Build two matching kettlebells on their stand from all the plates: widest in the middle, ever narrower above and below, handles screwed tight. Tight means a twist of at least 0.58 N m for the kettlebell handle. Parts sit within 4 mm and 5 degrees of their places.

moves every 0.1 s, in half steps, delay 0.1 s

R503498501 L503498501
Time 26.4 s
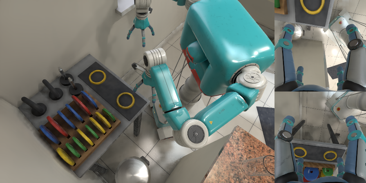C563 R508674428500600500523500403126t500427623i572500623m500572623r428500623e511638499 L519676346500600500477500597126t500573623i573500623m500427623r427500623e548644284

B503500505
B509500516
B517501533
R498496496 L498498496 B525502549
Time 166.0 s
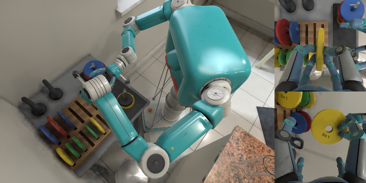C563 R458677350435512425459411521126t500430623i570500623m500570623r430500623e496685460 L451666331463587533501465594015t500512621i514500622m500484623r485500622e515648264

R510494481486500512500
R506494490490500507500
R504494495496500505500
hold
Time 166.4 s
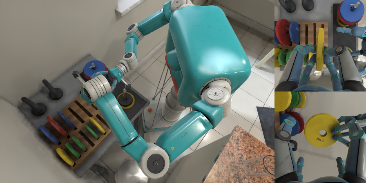C563 R459676346434500425466411530126t500430623i570500623m500570623r430500623e502693455 L451666331463587533501465594015t500512621i514500622m500484623r485500622e515648264

hold
R499496494502502499500
R495492487504504500500
R489488476504506500500e485482472
R484488470504508500500
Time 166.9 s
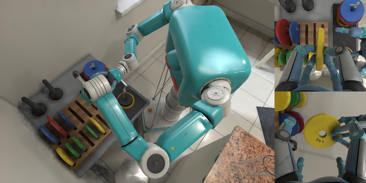C563 R459676344433501426467410529126t500430623i570500623m500570623r430500623e501693453 L451666331463587533501465594015t500512621i514500622m500484623r485500622e515648264

R480490472
R482492475502502499500
R481496478
R481496478
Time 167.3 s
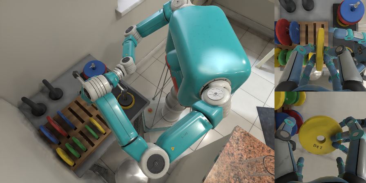C563 R454675338430503429467410528126t500430623i570500623m500570623r430500623e499690446 L451666331463587533501465594015t500512621i514500622m500484623r485500622e515648264

R484498483
R489498488
R494496494
hold
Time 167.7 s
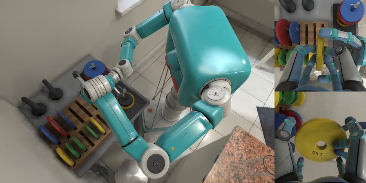C563 R450675334430504429467410528126t500430623i570500623m500570623r430500623e498688442 L451666331463587533501465594015t500512621i514500622m500484623r485500622e515648264

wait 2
Rt500506500i495500500m500495500r505500500
hold
Rt500505500i495500500m500495500r505500500
Rt500503500i495500500m500495500r505500500
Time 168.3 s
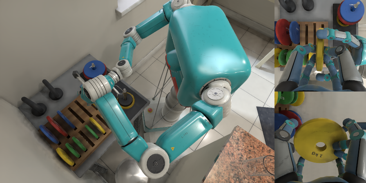C563 R450675334430504429467410528114t500436623i564500623m500564623r436500623e498688441 L451666331463587533501465594015t500512621i514500622m500484623r485500622e515648264

Ri495500500m500495500r505500500
Rt500502500i495500500m500495500r505500500
Rt500503500i495500500m500501500r505500500
Rt500503500i500500501m500501500r499500500
Rt500503500i501500500r499500500
Rt500503501i492500501m500492501r508500501
Rt500514501i474500500m500475501r526500500
Rt500526500i459500496m500459497r541500496
Rt500530498i454500493m500455494r545500493
Ri455500493
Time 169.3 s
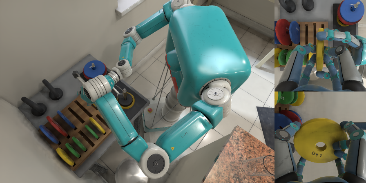C563 R450675334430504429467410528104t500442624i559500623m500559623r442500623e498688441 L451666331463587533501465594015t500512621i514500622m500484623r485500622e515648264

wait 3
L503496501t500483488i473500479m500529478r528500479
Lt500493495i485500490m500517489r516500490
L503496501500498500500t500505501i501500499m500501498r500500499
Lt500510502i508500501m500494500r493500501
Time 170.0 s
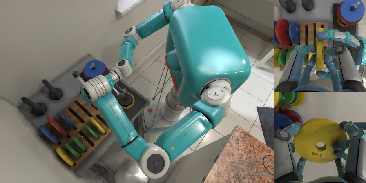C563 R450675334430504429467410528103t500442624i559500623m500559623r442500623e498688441 L451666331463587533501465594015t500512621i514500622m500484623r485500622e515649264

L504492500t500511503i509500502m500494501r492500502
Lt500510502i508500501m500494501
Lt500503501i504500501m500497501r497500501
Lt500499500i501500500m500499500
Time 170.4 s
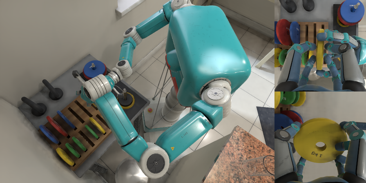C563 R450676334430504429467410528103t500442624i559500623m500559623r442500623e498688441 L451665331462587533500465593031t500523623i522500623m500479623r479500623e515648264

Li499500500m500501500
hold
L504494500
L507486496
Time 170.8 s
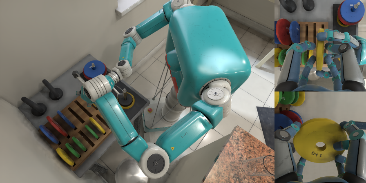C563 R450676334430504429467410528103t500442624i559500623m500559623r442500623e498688441 L451666331462587533500465594031t500522623i522500623m500478623r478500624e515648264

L510476493
L514468488
L516464487
L518462486
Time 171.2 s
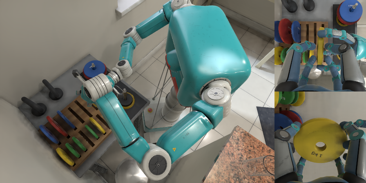C563 R450675334430504429467410528103t500442624i559500623m500559623r442500623e498688441 L453661329462587533500465594030t500522623i522500623m500478623r478500624e516646263

L519458485t500502500i502500500m500497500r498500500e505488493
L522452481
R504492503500500500500 L521458484m500498500
R502492508504500498500i455499493r544499493 L515468490
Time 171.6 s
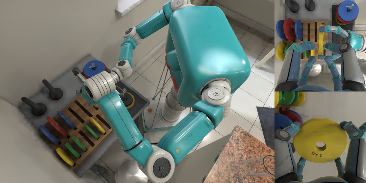C563 R450675334430504429467410528103t500442624i559500623m500559623r442500623e498688441 L457652325462587533500465594034t500524623i523500623m500476623r477500624e517643261

R500494513508500494500i455499493r544499493 L511480494
R496494522510500490500i455499493r544499493
R495494530516498487500i455498493r545498493e474456532
R494496540520498482500i455498493m500457494r545498493
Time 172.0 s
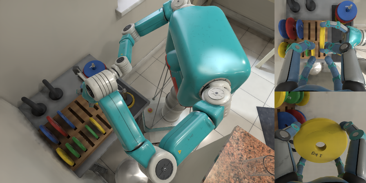C563 R449676338431513429461410522103t500442624i558500623m500559623r442500623e496685444 L458649324462587533500465594034t500524623i524500623m500476623r476500624e518641260

R495494541521500480500i455498493r545498493
R495496541523500479500i455498493r545498493
R492494540524498481500i455498493r545498493e474438532
R493496542524498481500i455498493r545498493
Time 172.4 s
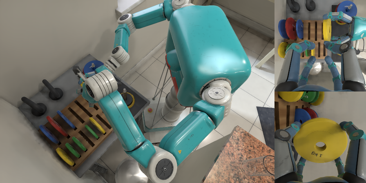C563 R447677346435535433448415506103t500442624i558500623m500559623r442500623e490674451 L458649324463587533500465594034t500524623i524500623m500476623r476500624e518640260

R493496542523500479500i455498493r545498493 L502500499
R495496541523500479500i455498493r545498493 L500506491
R495496541523500479500i455498493r545498493 L498516479498500501500
R496496543523498479500i455498493r545498493 L493530465497498504500
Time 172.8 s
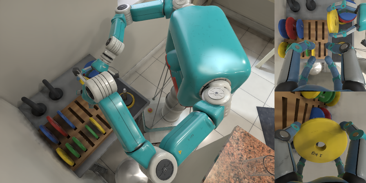C563 R445678355443556440435425492103t500442624i558500623m500559623r442500623e486662457 L458651323462587533500465594034t500524623i524500623m500476623r476500624e519641259

R496496543521498480500i455498493r545498493 L488540456497498504500
R494498544522500481500i455498493r545498493 L487546450497498504500
R495500546524500481500i455498493r545498493e496460509 L486548448496496505500
R495500546523500479500i455497493r545497493 L486548448496496505500
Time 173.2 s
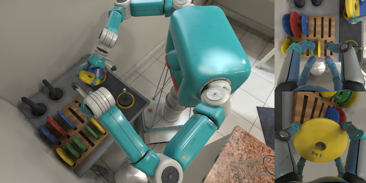C563 R444680365453574451424438479103t500442624i558500623m500559623r442500623e485654460 L454661313460586530499467594034t500524623i524500623m500476623r476500624e524646255

R496500548523500479500i455497493r545497493 L487548450496498505500
R496504548523498479500i455497493r545497493 L486550448495498503500
R496502548524498481500i455497493r545497493 L485550447496496502500
R496502548524500481500i455497493r545497493 L485550447497496504500
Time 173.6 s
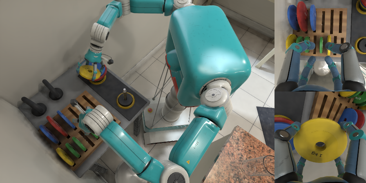C563 R442683375467588465416456469103t500442624i558500623m500559623r442500623e484648461 L451672301457587526498470595034t500524623i524500623m500476623r476500624e529651250

R496500548523500479500i455497493r545497493 L486548448496498505500
R496502548523498479500i455497493r545497493 L483548448496498505500
R496504548523498479500i455497493r545497493 L483548452496496505500
R496504548524500481500i455497493r545497493 L484554457496496505500
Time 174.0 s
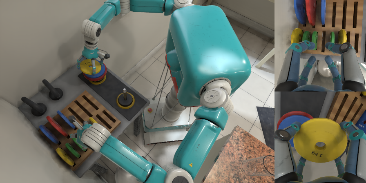C563 R441686386482596481411476462103t500442624i558500623m500559623r442500623e484645460 L447684290454586523497472596034t500524623i524500623m500476623r476500624e534655248

R498502542522500481500i455497493m499457494r545497493 L482556466
R497502538520500482500i455497493m499457494r545497493 L482554483
R498502530517500484500i455497493m499457494r545497493 L482552496
R501504522511500492500i455497493m499457494r545497493 L481550503
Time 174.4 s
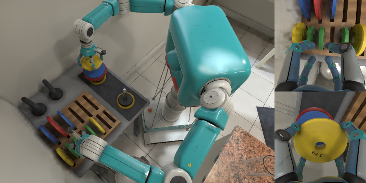C563 R440688395496600497409495460103t500442624i558500623m500559623r442500623e483643457 L442696284453586521496474596034t500524623i524500623m500476623r476500624e535660248

R504508512505500497500t500528498i455497493m499457494r545497493 L483542507
R503510505502500499500i455497493m499457494r545497493 L489528506
R503506501i455496493m499457494r545496493 L496514505
Ri455496493m499457494r545496493 L501504502
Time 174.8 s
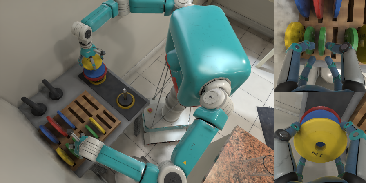C563 R440692398499600500409500459103t500442624i558500623m500559623r442500623e483644456 L438705285453586521496474596034t500524623i524500623m500476623r476500624e532665251

Ri455496493m499457494r545496493
R503490501i455496493m499457494r545496493
Ri455496493m499457494r545496493
R503494501i455496493m499457494r545496493 L501498502498498501500
R503498501i455496493m499457494r545496493 L497506504
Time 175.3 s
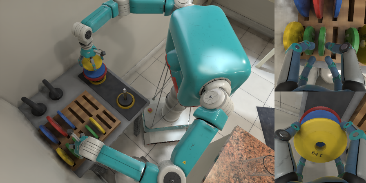C563 R440693397499600500409499459103t500442624i558500623m500559623r442500623e483645455 L438706285453586521496474596034t500524623i524500623m500476623r476500624e532665252

R501504502i455496493m499457494r545496493 L494512506
R501510502i455496493m499457494r545496493 L491518505
R503514501i455496493m499457494r545496493 L490522507
R504514500i455496493m499457494r545496493 L490524510
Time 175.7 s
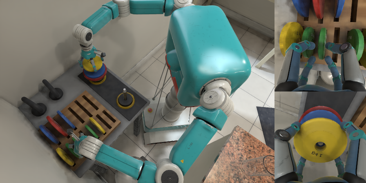C563 R440696398499600500409500459103t500442624i558500623m500559623r442500623e483646456 L436710286453586520495474597034t500524623i524500623m500476623r476500624e531667253

R504516498i455496493m499457494r545496493 L491520509
R502516499i455496493m499457494r545496493 L493516508
R503516501i455496493m499457494r545496493e499504498 L496510505
R503514501i455496493m499457494r545496493
